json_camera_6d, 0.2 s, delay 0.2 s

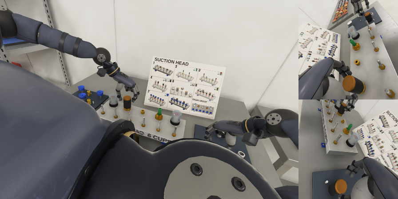R 255 172 514, -9 83 55, -52 -51 69, 48, tips 15 16 125, 24 78 126, 7 78 126, -10 41 66, -21 39 60. L -110 -4 666, -9 83 55, -99 -4 -10, 45, tips 15 -17 124, 24 -77 125, 7 -77 125, -10 -41 66, -21 -39 59. Base. Camera 489, 8 -83 -55
{"right": {"position": [0.255, 0.172, 0.514], "rotation": [-0.850, 0.228, -0.475, -0.520, -0.510, 0.686], "gripper": 0.048, "thumb": [0.015, 0.016, 0.125], "index": [0.024, 0.078, 0.126], "middle": [0.007, 0.078, 0.126], "ring": [-0.010, 0.041, 0.066], "little": [-0.021, 0.039, 0.060]}, "left": {"position": [-0.110, -0.004, 0.666], "rotation": [0.067, 0.558, -0.827, -0.994, -0.035, -0.104], "gripper": 0.045, "thumb": [0.015, -0.017, 0.124], "index": [0.024, -0.077, 0.125], "middle": [0.007, -0.077, 0.125], "ring": [-0.010, -0.041, 0.066], "little": [-0.021, -0.039, 0.059]}, "base": [0.000, 0.000, 0.000]}

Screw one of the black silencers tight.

{"right": {"position": [0.255, 0.171, 0.514], "rotation": [-0.850, 0.229, -0.474, -0.519, -0.511, 0.685], "gripper": 0.048, "thumb": [0.015, 0.016, 0.125], "index": [0.024, 0.078, 0.126], "middle": [0.007, 0.079, 0.126], "ring": [-0.010, 0.041, 0.065], "little": [-0.021, 0.039, 0.060]}, "left": {"position": [-0.110, -0.004, 0.665], "rotation": [0.438, 0.531, -0.726, -0.895, 0.181, -0.408], "gripper": 0.045, "thumb": [0.015, -0.016, 0.124], "index": [0.024, -0.077, 0.125], "middle": [0.006, -0.077, 0.125], "ring": [-0.010, -0.040, 0.065], "little": [-0.022, -0.040, 0.059]}, "base": [0.000, 0.000, 0.000]}
